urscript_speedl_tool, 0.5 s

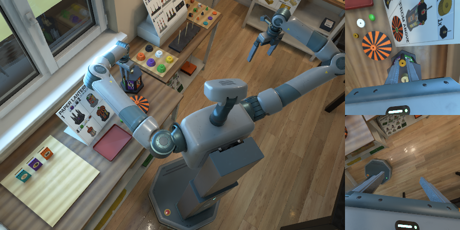R 583 1015 983, 0 100 0, 91 0 42, 128. L -186 1327 1025, 0 100 0, -84 0 55, 24. Base. Camera 1490, 8 87 49, 100 -9 0

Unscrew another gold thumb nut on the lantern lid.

speedl(in_tool([0.000, 0.000, 0.000, 0.00, 0.00, 0.00]), a=5) # right
rq_move(0) # right
speedl(in_tool([0.000, -0.002, 0.000, 0.00, 0.00, 0.00]), a=5) # left
rq_move(186) # left
set_base([0.000, 0.000, 0.000])
